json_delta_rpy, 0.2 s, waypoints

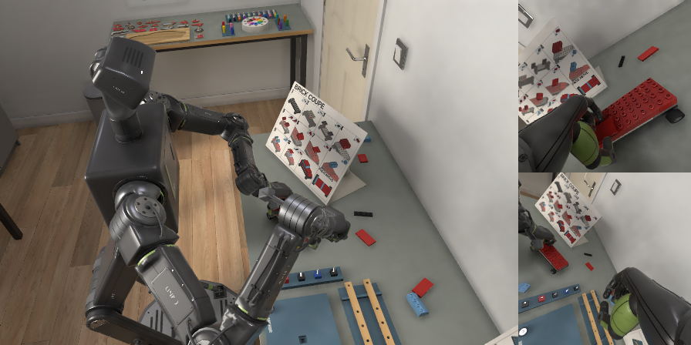R 441 -271 325, 0 0 -100, 77 64 0, 0, tips 17 37 106, 18 57 108, 6 43 74, -10 40 66, -22 39 60. L 411 69 61, 3 1 -100, -90 -44 -3, 20, tips 17 -22 107, 17 -70 108, 6 -45 64, -10 -43 57, -22 -41 52. Base. Camera 260 -811 1061, 7 73 -68, 99 -14 -5

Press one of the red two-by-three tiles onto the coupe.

{"right": {"position": {"x": 0.0, "y": -0.1, "z": 0.0}, "thumb": {"thumb_x": 0.3, "thumb_y": -0.6, "thumb_z": 0.7}, "index": {"index_x": -0.2, "index_y": -0.2, "index_z": -0.1}, "middle": {"middle_x": 0.0, "middle_y": 0.0, "middle_z": 0.3}, "ring": {"ring_x": -0.1, "ring_y": 0.0, "ring_z": 0.0}, "little": {"little_x": 0.8, "little_y": -0.1, "little_z": -0.2}}, "left": {"position": {"x": 0.4, "y": 0.0, "z": 4.1}, "grip": 0.19, "thumb": {"thumb_x": 0.0, "thumb_y": 0.3, "thumb_z": 0.0}, "index": {"index_x": 0.5, "index_y": -0.1, "index_z": 0.1}, "middle": {"middle_x": 0.0, "middle_y": 2.0, "middle_z": 7.0}, "ring": {"ring_x": 0.0, "ring_y": 3.0, "ring_z": 5.0}, "little": {"little_x": 1.0, "little_y": 3.0, "little_z": 4.0}}, "base": {"forward": -0.2, "left": -0.1, "turn_left": 0.0}}
